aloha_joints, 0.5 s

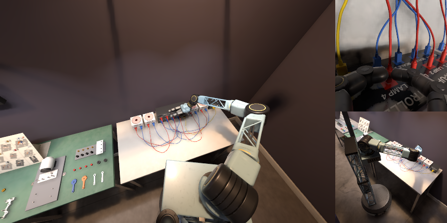R joints 39 95 65 88 -60 49 -81, 727 165 988, -13 52 -84, -35 77 54, 3, tips 0 -17 156, 30 126 155, 0 9 159, -30 126 155. Torso joints 844. Base. Head 6 53. Camera 13 210 1987, 60 6 -80, 10 -100 0
[0.674, 1.666, 1.138, 1.532, -1.054, 0.863, -1.407, 0.02, 0.000, -0.017, 0.156, 0.030, 0.126, 0.155, 0.000, 0.009, 0.159, -0.030, 0.126, 0.155, 0.844, 0.000, 0.000, 0.000, 0.098, 0.921]

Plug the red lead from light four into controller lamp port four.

[0.650, 1.672, 1.147, 1.490, -1.042, 0.875, -1.422, 0.00, 0.000, -0.001, 0.147, 0.030, 0.126, 0.156, 0.000, -0.016, 0.142, -0.030, 0.126, 0.155, 0.844, 0.000, 0.000, 0.000, 0.098, 0.921]
